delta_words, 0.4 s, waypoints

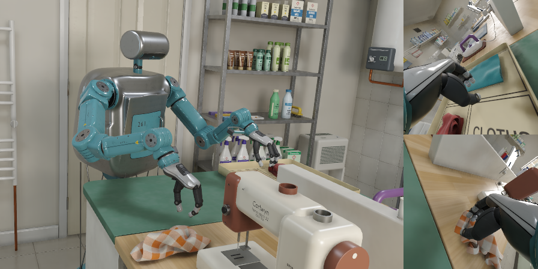R -8 482 1167, 2 100 -1, 84 -2 -55, 31, tips 15 23 125, 21 70 125, 4 70 125. L 294 461 1649, 20 97 -15, -76 25 60, 30, tips 15 -24 124, 21 -69 125, 4 -70 125. Base. Camera 1417, 2 21 98, 100 -7 0

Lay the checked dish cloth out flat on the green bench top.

R right 16 down 54 near 13 tipaway 1 ccw 3 tipleft 1 close 1t500500500i500500500m499500500 L right 0 open 1t500500500i500500500m500500500 B500500500
